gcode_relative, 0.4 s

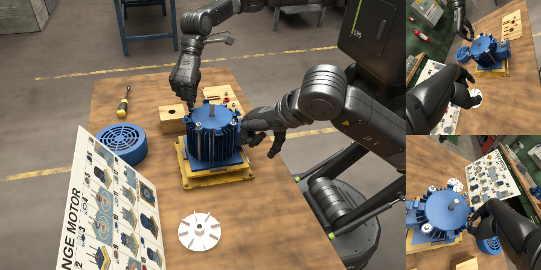R 609 9 204, 0 0 -100, 51 86 0, 2, tips 16 35 124, 16 57 126, 6 45 63, -10 43 56, -22 42 51. L 495 283 243, 0 0 -100, -57 82 0, 22, tips 15 -21 124, 15 -72 125, 6 -44 74, -10 -40 66, -21 -39 59. Base. Camera 720 756 702, -15 -76 -64, -98 20 -1

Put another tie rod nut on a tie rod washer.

T1 G91 G1 X-0.3 Y-0.1 Z-1.0 A0.0 B0.0 C0.0 S7.1
T1 M100 (thumb) -2.5 -14.5 3.0
T1 M100 (index) -1.9 15.2 4.4
T2 G91 G1 X0.0 Y0.0 Z0.0 A0.0 B0.0 C0.0 S21.9
